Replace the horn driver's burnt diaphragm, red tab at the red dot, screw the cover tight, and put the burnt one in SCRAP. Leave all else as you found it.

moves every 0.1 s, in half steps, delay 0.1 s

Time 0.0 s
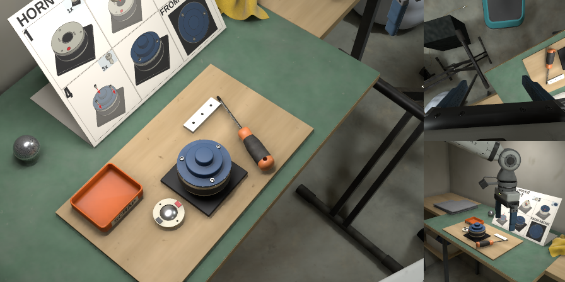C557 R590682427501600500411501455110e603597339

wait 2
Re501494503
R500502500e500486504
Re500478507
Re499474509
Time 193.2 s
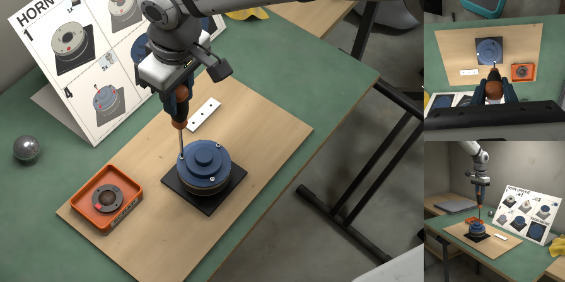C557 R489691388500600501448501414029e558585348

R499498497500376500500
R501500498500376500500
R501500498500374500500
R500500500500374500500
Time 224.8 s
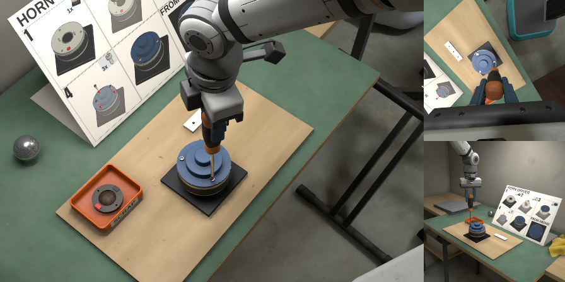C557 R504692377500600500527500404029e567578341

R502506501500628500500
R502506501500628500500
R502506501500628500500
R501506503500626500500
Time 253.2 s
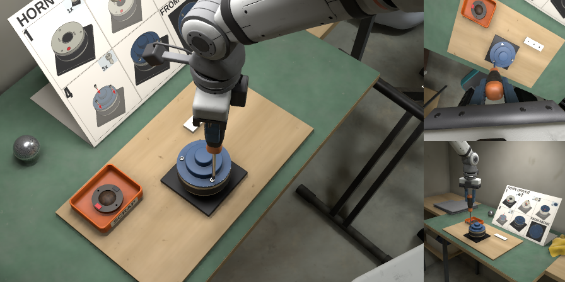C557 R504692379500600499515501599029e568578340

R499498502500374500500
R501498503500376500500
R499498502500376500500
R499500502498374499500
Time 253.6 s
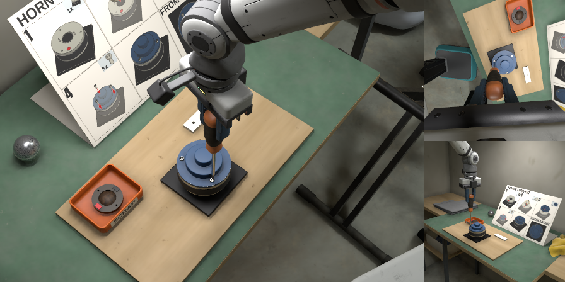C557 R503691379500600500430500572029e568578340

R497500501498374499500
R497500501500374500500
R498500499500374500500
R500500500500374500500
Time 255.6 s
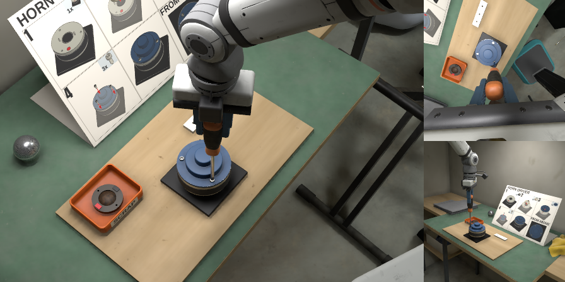C557 R505693378499600500599501488029e567578341

hold
hold
R500506500498548499500
R499506502498596499500
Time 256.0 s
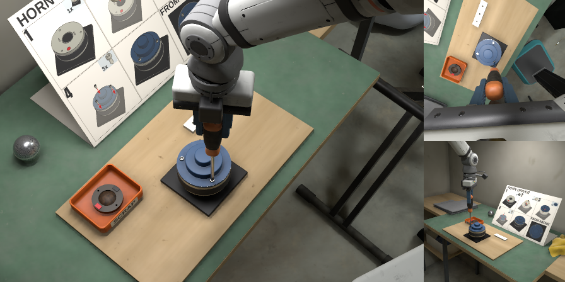C557 R505693378499600501599501487029e567578341

R499506502498622499500
R499506502500624500500
R501506503500626500500
R501506503500626500500
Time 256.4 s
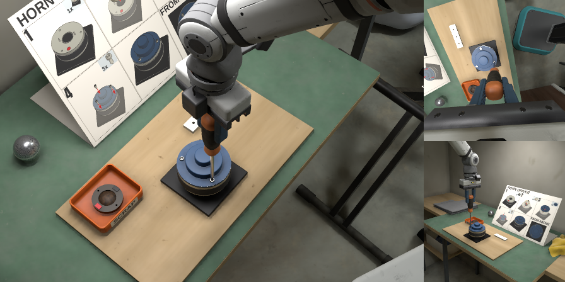C557 R504693377500600501559501419029e567578341

R501506503500626500500
R501506503500624500500
R502506501500624500500
R502506501500626500500
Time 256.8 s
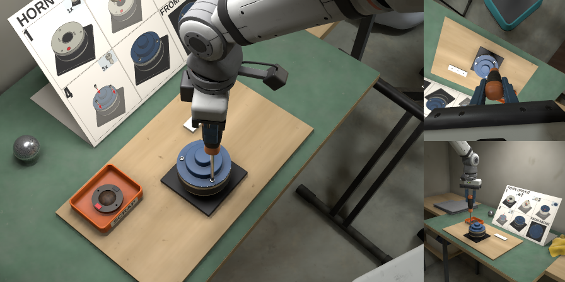C557 R503693377500600500478500402029e567579341

R502506501501626498500
R502506501501626498500
R502506501501624498500
R504506500500622500500
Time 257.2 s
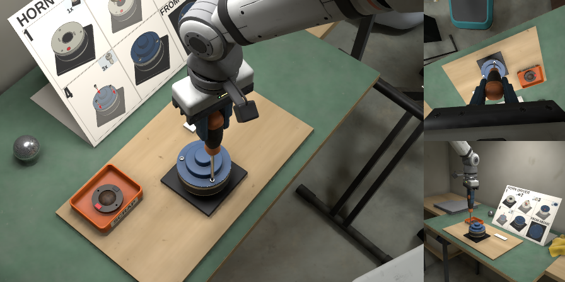C557 R503693377501600500417500444029e567578341

R504508500500604500500
R503508499501586498500
R500508500501576498500
R500508500501574498500
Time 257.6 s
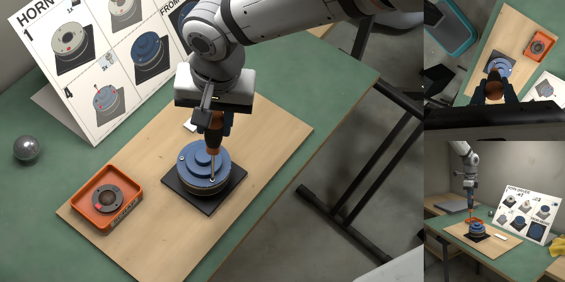C557 R503693378500600500402500518029e567578341

R502508501500572500500
R503508499500572500500
R503508499501572498500
R503508499501574498500
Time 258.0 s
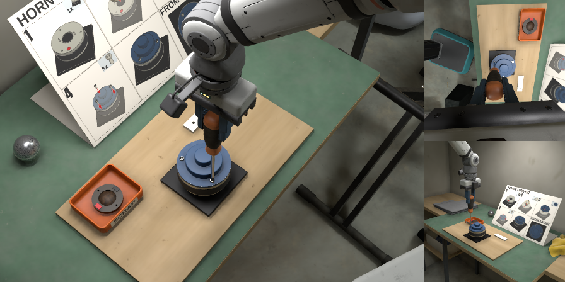C557 R503693378500600499422500562029e567578341

R502508501501574498500
R502508501501572498500
R500508500501556498500
R500508500501540498500
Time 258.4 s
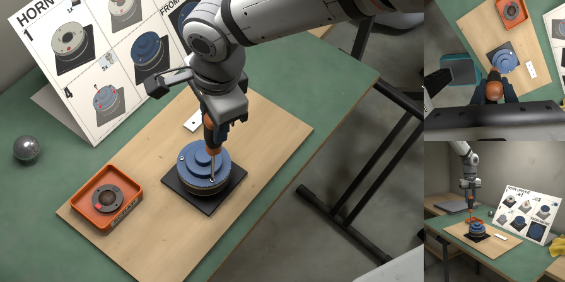C557 R503693379500600499458500591029e568578341

R502508501501530498500
R502508501500528500500
R502508501500528500500
R500508500501526498500
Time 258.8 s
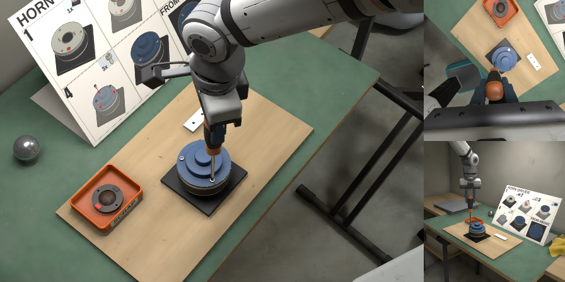C557 R503693379499600499476500597029e568578341

R500508500501518498500
hold
hold
R502506501500494500500
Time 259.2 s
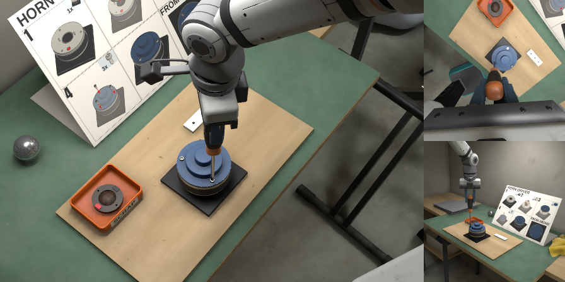C557 R503693379500600500484500599029e567578341

R502502501500484500500
R502494501501486498500
R501484503501486498500
R502472504501450498500
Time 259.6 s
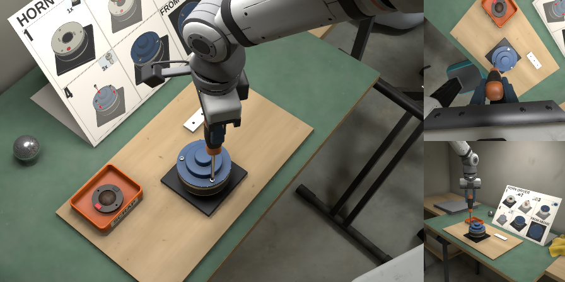C557 R503693379500600500476500597029e568578341

R505466503500406500500
R509464504498380499500
R513466506498376499500
R516478508500374500500
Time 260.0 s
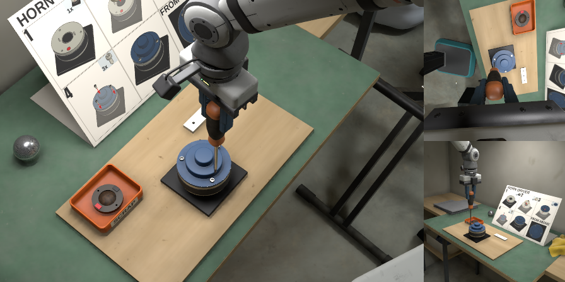C557 R504686379501600500423501564029e571576339

R518490512500374500500
R520498517500374500500
R518500524500374500500
R513500528500374500500
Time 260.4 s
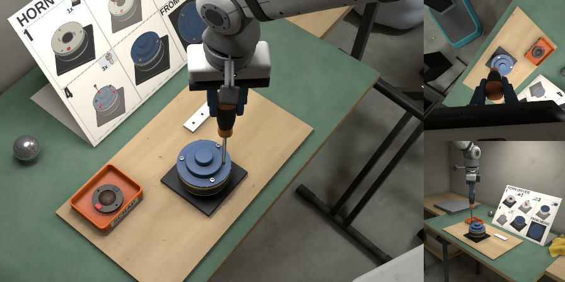C557 R508684381500600500402500482029e574575339

R509498530501374498500
R505498532501372498500
R501500532500372500500
R495500530500374500500
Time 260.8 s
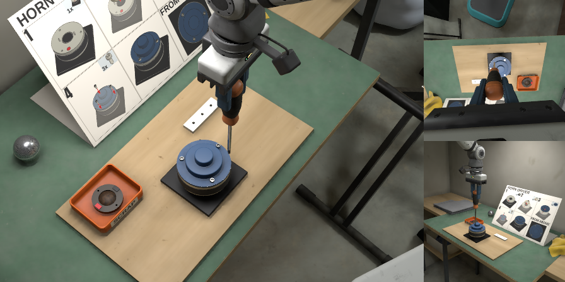C557 R511684387500600501451501413029e574576341

R490500527500374500500
R486500522500374500500
R485502519500374500500
R486502515502374501500
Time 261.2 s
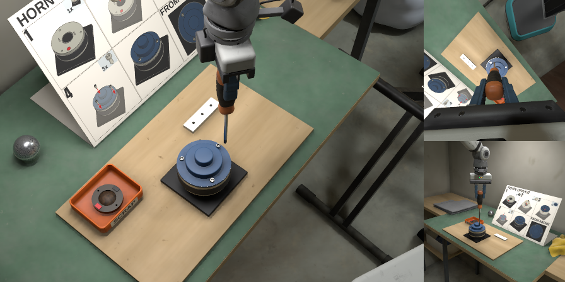C557 R509684391500600500525500403029e572577345

R486502510502374501500
R491502506500374500500
R495502504500380500500
R499500502500422500500
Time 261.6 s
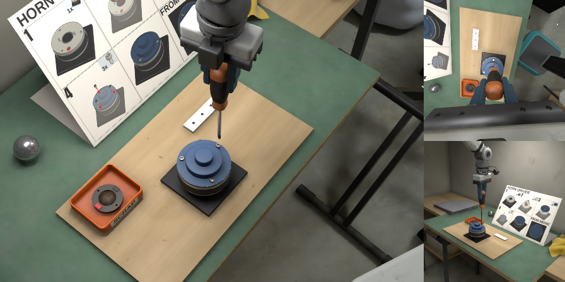C557 R507685395500600500594500466029e569579346

R500498500500466500500
hold
R500500500
hold
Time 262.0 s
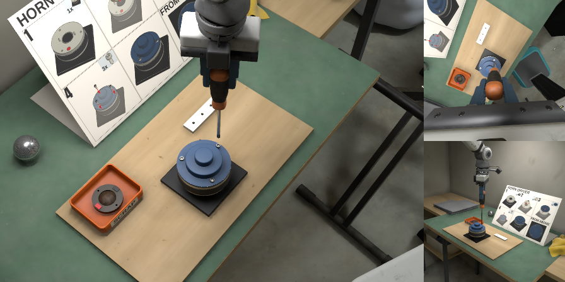C557 R507685395500600500600500490029e569579347

hold
R500510500500502500500
R501522503
R501528503500504500500
R499524502
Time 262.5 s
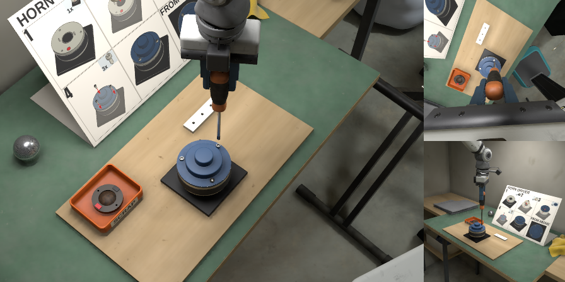C557 R507687395500600500599500490029e568580347

R500516500
R500510500
R500508500
R500506500
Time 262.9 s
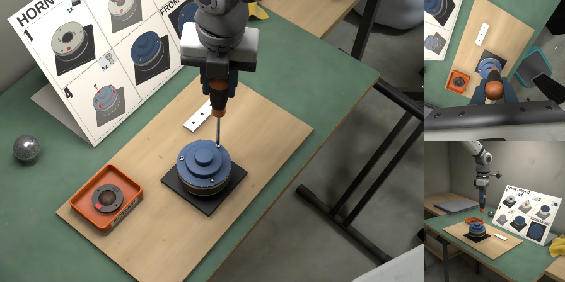C557 R507691396500600500599500488029e567581349

R500508500
R502508501
hold
R500506500
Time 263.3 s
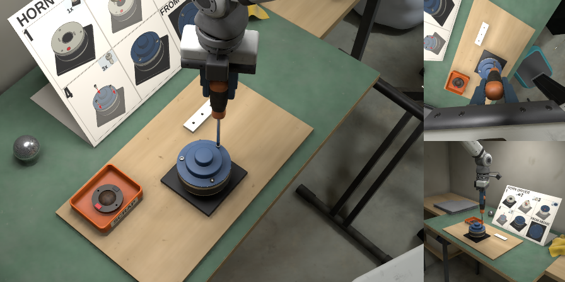C557 R507692396500600500599500488029e566581349

hold
hold
R500506500500546500500
R500506500500592500500
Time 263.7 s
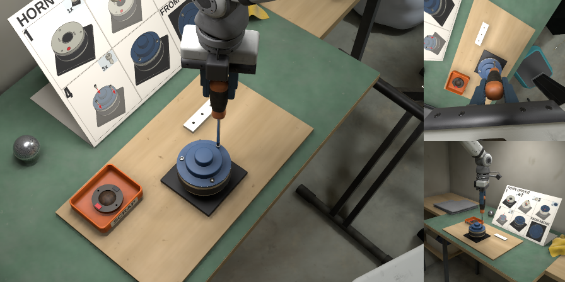C557 R507692396500600500599500488029e566581349

R500506500500618500500
R500506500500618500500
R499506502500620500500
R499506502500620500500
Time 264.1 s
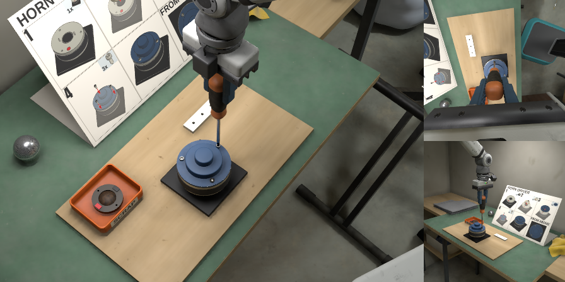C557 R507692395500600500576500435029e566581349

R499506502500620500500
R499506502500618500500
R499506502500620500500
R501504503500620500500
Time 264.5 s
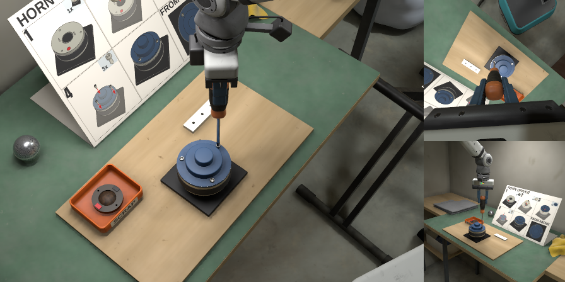C557 R506692395500600500494500400029e566581349

R502504501502620501500
R502506501502620501500
R502506501500620500500
R501506503500618500500
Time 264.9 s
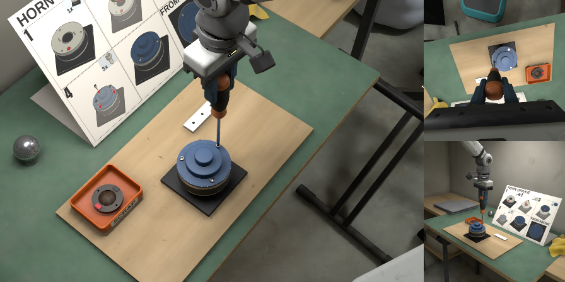C557 R506692395500600500423501436029e566581349

R502504501500618500500
R503504499502620501500
R503504499502620501500
R503504499500620500500
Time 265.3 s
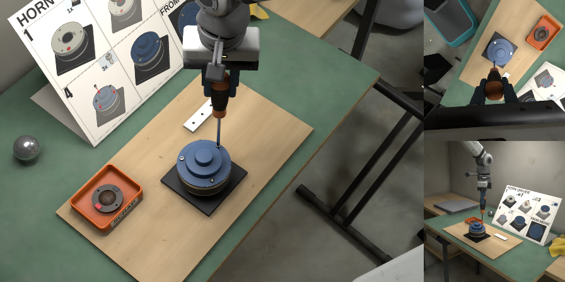C557 R505692396501600500400501502029e567581349

R500504500500620500500
R501504498501620498500
R501506498501620498500
R501506498500620500500
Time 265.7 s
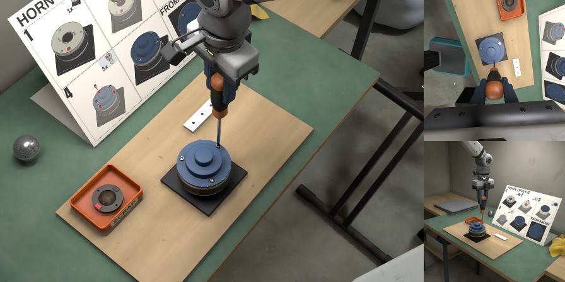C557 R506692396500600499442501581029e567581349

R501506498500618500500
R501504498500612500500
R500496500501576498500
R500490500500526500500
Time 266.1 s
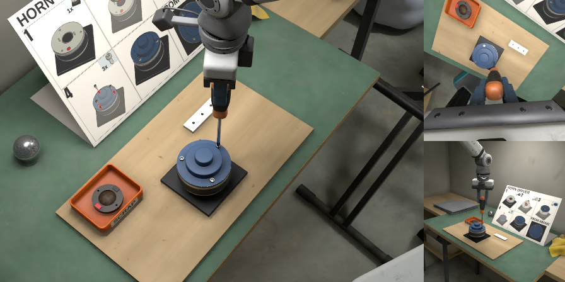C557 R506692397500600499509501600029e567581349

R499488502500458500500
R500494500500406500500
R499498502501380498500
R499500502500376500500
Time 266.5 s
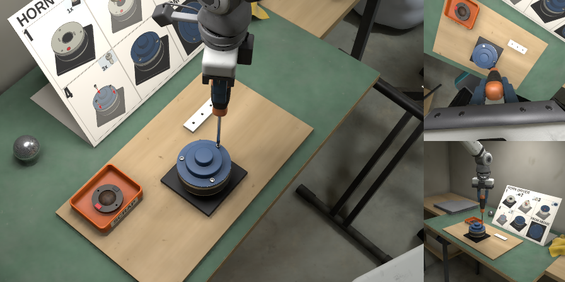C557 R506691397500600499512501599029e567581349

R501498503500374500500
R502498501500374500500
R500498500500374500500
R498500499500374500500
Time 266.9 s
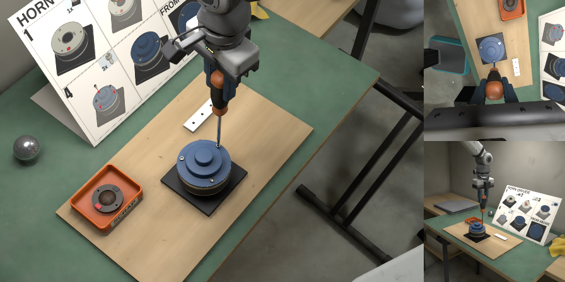C557 R506691397500600500425500566029e567581349

R500500500500374500500
R499500502500374500500
R499500502500376500500
R498500499500376500500
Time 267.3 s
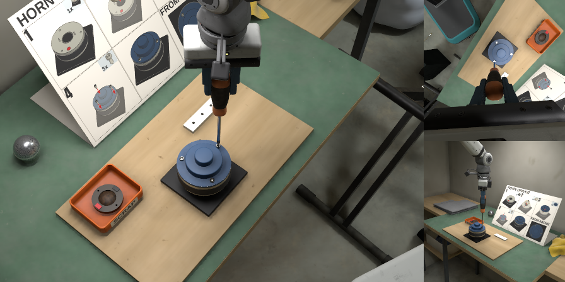C557 R505691396500600500401500485029e567581349

R499500497500374500500
R499500497501374498500
R498498499501374498500
R498498499500374500500
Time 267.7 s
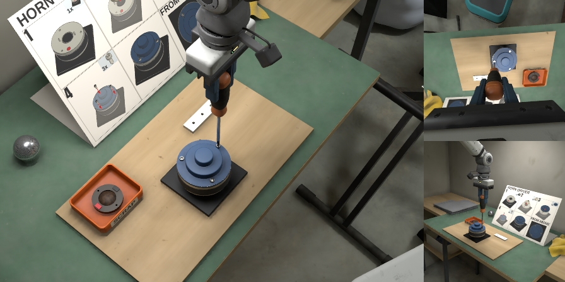C557 R506691395500600500448501415029e567581349

R499498497500374500500
R501500498500374500500
R501500498500374500500
R501500498500374500500
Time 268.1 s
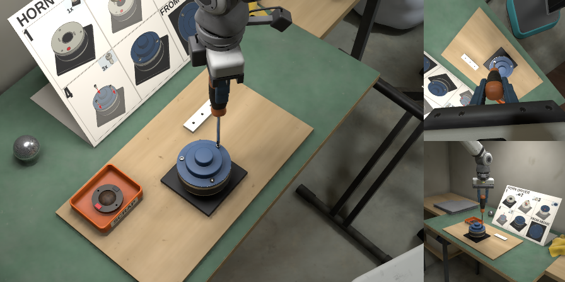C557 R507691395500600501532501405029e567581349

R501500498500374500500
R501502498500382500500
R501504498500424500500
R501506498500468500500
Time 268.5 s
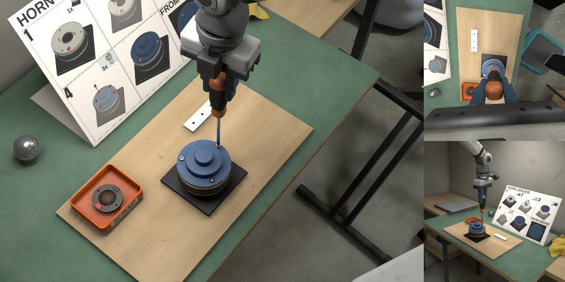C557 R507691395500600500592500462029e567581349

R501508498
R500508500
R500506500
hold
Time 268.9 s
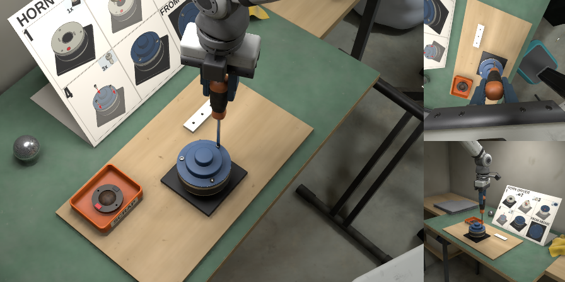C557 R507692395499600500597501475029e566581349

hold
hold
R500506500500548500500
R500506500500596500500
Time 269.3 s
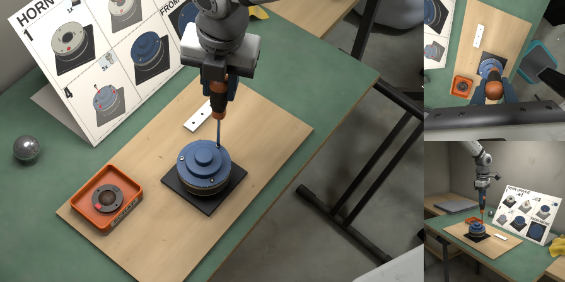C557 R507692395500600500597501475029e566581349

R499506502500624500500
R499506502500628500500
R499506502500628500500
R501506503500628500500
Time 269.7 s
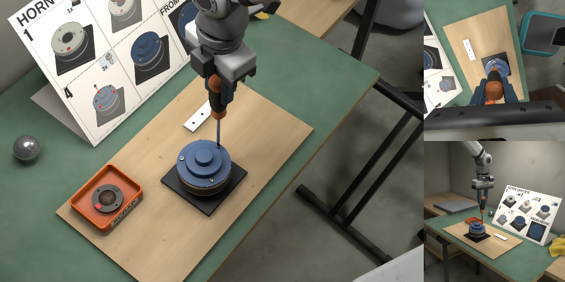C557 R507692395500600501555501417029e566581349

R501506503500628500500
R501506503500628500500
R501506503500628500500
R501506503500628500500
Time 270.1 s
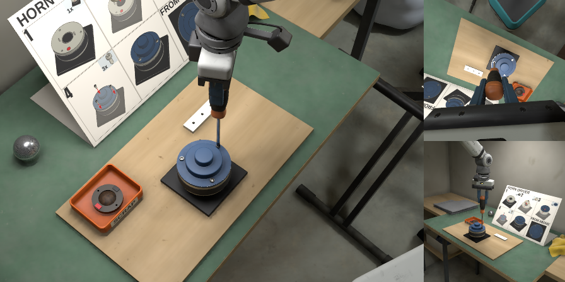C557 R506692395500600501472501404029e566581349

R502506504500628500500
R503506502500628500500
R502506501500628500500
R503506499501628498500
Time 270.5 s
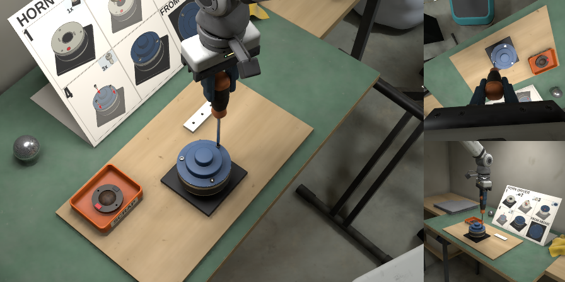C557 R505692395500600500409500460029e566581350

R501506498501626498500
R503506499500626500500
R503506499500628500500
R501504498500628500500
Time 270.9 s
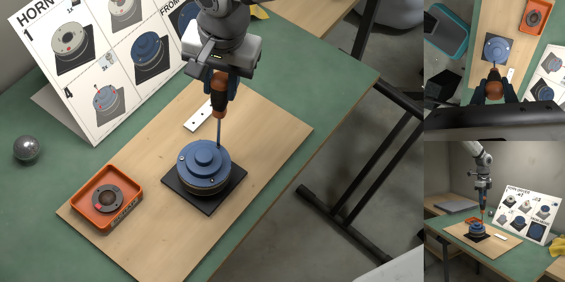C557 R505692396500600500410500543029e566581349

R501504498501628498500
R501504498501628498500
R501506498500628500500
R501504498500620500500
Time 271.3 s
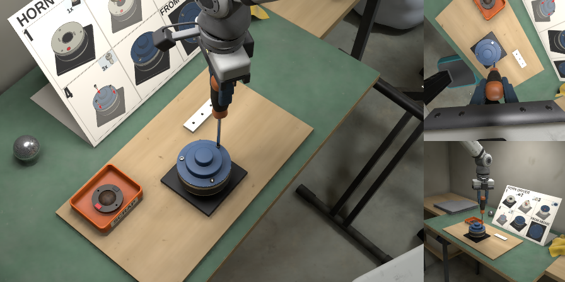C557 R506692396500600499475501597029e567581349

R501496498500580500500
R500490500500528500500
R500488500500460500500
R501494503500408500500
